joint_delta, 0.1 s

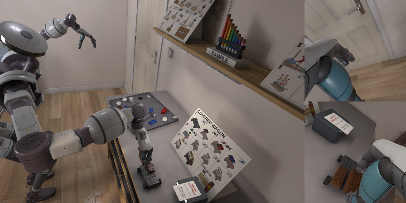R joints 134 86 -94 100 56 -105 104, 617 -725 106, 0 1 -100, -9 -100 -1, 32, tips 21 22 153, 21 94 154, 9 55 79. L joints 135 85 -63 118 83 -93 40, 599 481 329, 0 0 -100, -98 -18 0, 119, tips 21 14 152, 30 -130 154, 6 -130 154. Torso joints 283. Camera 269 -1279 866, 46 71 -53, 87 -47 11

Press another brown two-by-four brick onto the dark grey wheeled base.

R483514496494491522496485t502529494i504472494m500500500 L500499500500499500500500
